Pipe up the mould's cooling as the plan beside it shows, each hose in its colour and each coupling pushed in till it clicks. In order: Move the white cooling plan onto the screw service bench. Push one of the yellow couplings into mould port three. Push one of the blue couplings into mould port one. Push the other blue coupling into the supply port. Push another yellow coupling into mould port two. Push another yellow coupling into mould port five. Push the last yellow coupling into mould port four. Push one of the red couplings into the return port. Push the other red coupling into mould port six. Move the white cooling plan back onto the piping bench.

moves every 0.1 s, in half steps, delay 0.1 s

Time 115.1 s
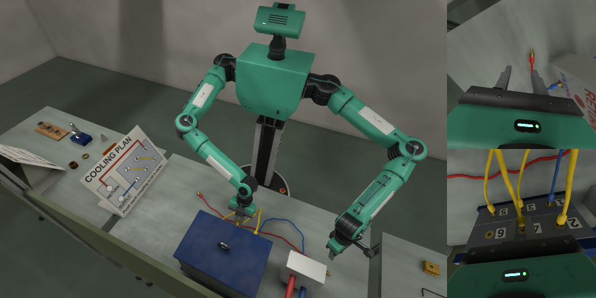C548 R508750362484593467590501457016e451670441 L612756332509598485414500450045e669669401

R493492499
R497496499
R499496498
R499496498497500499500
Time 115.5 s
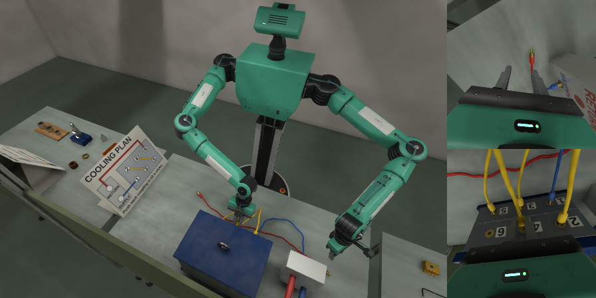C548 R507749362484593467590501457016e451670441 L612756332509598485414500450045e669669401

R499498498
R498498496496498500500
R498498496494498501500
R498496496
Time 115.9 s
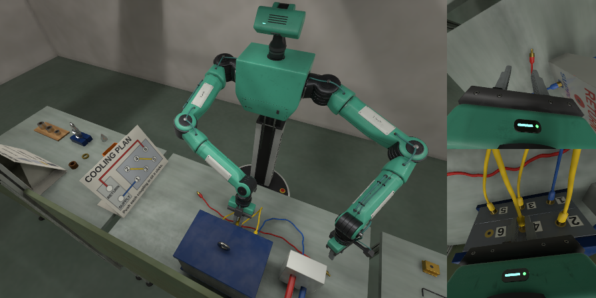C548 R507749361484592465591500458016e450670441 L612756332509598484414500450045e669669401

R496496495494500501500
hold
R496496495494498501500
hold
